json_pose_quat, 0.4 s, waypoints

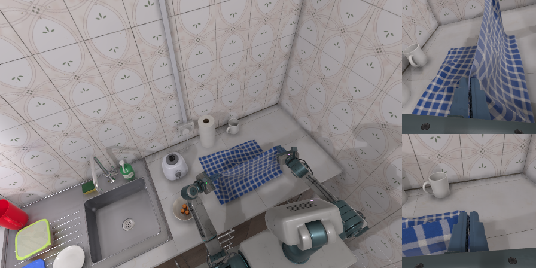R 565 -390 1087, 93 -15 -33, -15 -99 2, 2. L 573 12 1070, 28 -89 -35, -92 -14 -36, 2. Camera -10 277 2236, 60 -20 -77, -41 -91 -8
{"right": {"position": [0.565, -0.390, 1.087], "rotation": [0.053, 0.815, -0.056, 0.574], "gripper": 0.002}, "left": {"position": [0.573, 0.012, 1.070], "rotation": [0.238, 0.554, -0.609, 0.516], "gripper": 0.002}}

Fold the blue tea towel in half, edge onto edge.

{"right": {"position": [0.615, -0.389, 1.042], "rotation": [0.007, 0.860, -0.008, 0.509]}, "left": {"position": [0.633, 0.016, 1.037], "rotation": [0.190, 0.585, -0.614, 0.495], "gripper": 0.000}}
